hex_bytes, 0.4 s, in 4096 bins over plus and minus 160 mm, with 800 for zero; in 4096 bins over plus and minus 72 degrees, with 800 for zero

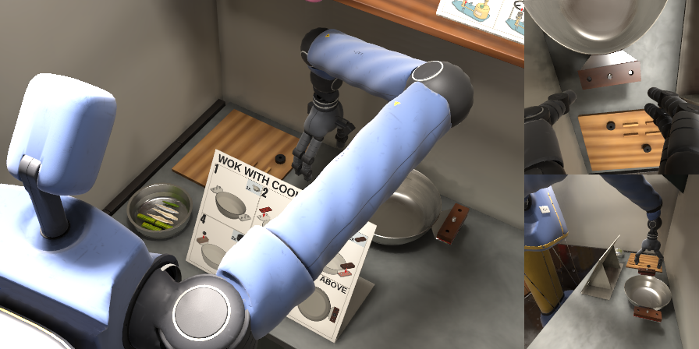R 132 1423 1391, 0 100 0, -70 0 -72, 120, tips 0 -72 177, 15 71 178, -15 71 178. Base. Camera 1549, -1 73 68, 100 1 0

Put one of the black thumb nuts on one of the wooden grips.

67983280B8007FE9A9348800800800800800800800800800800800800
